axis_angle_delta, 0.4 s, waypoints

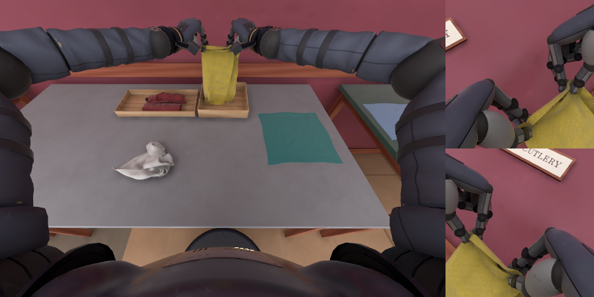R 775 -30 289, 61 33 -72, 64 32 70, 0, tips 15 35 125, 24 49 125, 6 49 124, -10 43 56, -22 41 51. L 776 72 290, 62 -32 -72, -64 32 -70, 1, tips 16 -34 125, 25 -50 126, 7 -50 126, -10 -43 56, -22 -42 51. Base. Head 0 54. Camera 122 0 521, 58 0 -81, 0 -100 0

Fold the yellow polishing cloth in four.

right position: -3.5 0.0 -2.7; rotation: -0.08 1.00 0.04 4.4; thumb: 0.1 1.4 -0.5; index: -0.1 -0.5 -0.2; middle: 0.0 -0.3 -0.2; ring: 0.0 0.0 0.0; little: 0.1 -0.1 0.1
left position: -3.6 0.0 -2.8; rotation: 0.03 0.99 -0.10 4.4; gripper: 0.0; thumb: 0.0 -1.5 -0.5; index: -0.3 0.7 -0.2; middle: -0.1 0.6 -0.4; ring: 0.0 0.0 0.0; little: 0.0 0.0 0.0
